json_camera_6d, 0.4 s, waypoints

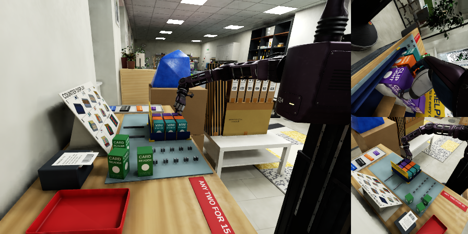R 10 -21 996, -43 88 18, 19 28 -94, 34, tips 13 7 105, 13 71 105, 5 38 53, -9 35 47, -18 35 43. Base. Camera 386, 4 -95 -30
{"arm": {"position": [0.010, -0.021, 0.996], "rotation": [0.880, 0.374, 0.293, 0.193, 0.282, -0.940], "gripper": 0.034, "thumb": [0.013, 0.007, 0.105], "index": [0.013, 0.071, 0.105], "middle": [0.005, 0.038, 0.053], "ring": [-0.009, 0.035, 0.047], "little": [-0.018, 0.035, 0.043]}, "base": [0.000, 0.000, 0.000]}

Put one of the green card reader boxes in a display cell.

{"arm": {"position": [0.010, -0.037, 0.991], "rotation": [0.880, 0.374, 0.293, 0.193, 0.282, -0.940], "gripper": 0.033, "thumb": [0.013, 0.008, 0.105], "index": [0.014, 0.070, 0.105], "middle": [0.005, 0.038, 0.052], "ring": [-0.009, 0.035, 0.047], "little": [-0.018, 0.035, 0.043]}, "base": [0.000, 0.000, 0.000]}
